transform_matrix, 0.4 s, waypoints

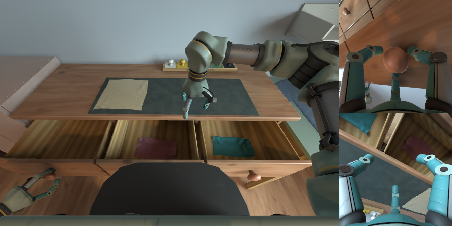R 474 -92 978, 0 -1 -100, 0 100 -1, 98, tips 0 -57 147, 50 28 147, -49 28 147. L 265 556 732, 85 -32 -41, 27 95 -19, 59, tips 0 37 146, 33 -19 146, -32 -18 146. Base. Head 0 50. Camera 101 3 1390, 63 0 -77, 0 -100 0
right matrix: -1.000 0.003 0.001 0.474 0.003 1.000 -0.011 -0.092 -0.001 -0.011 -1.000 0.978; gripper: 0.098; thumb: 0.000 -0.057 0.147; index: 0.050 0.028 0.147; middle: -0.049 0.028 0.147
left matrix: -0.448 0.269 0.853 0.265 -0.049 0.945 -0.323 0.556 -0.893 -0.186 -0.410 0.732; gripper: 0.059; thumb: 0.000 0.037 0.146; index: 0.033 -0.019 0.146; middle: -0.032 -0.018 0.146
base: 0.000 0.000 0.000
head: 0.000 0.880

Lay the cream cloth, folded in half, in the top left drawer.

right gripper: 0.099; middle: -0.049 0.029 0.147
left matrix: -0.442 0.263 0.857 0.235 -0.053 0.947 -0.318 0.560 -0.895 -0.186 -0.405 0.740; gripper: 0.079; thumb: 0.000 0.047 0.146; index: 0.042 -0.024 0.146; middle: -0.041 -0.024 0.146
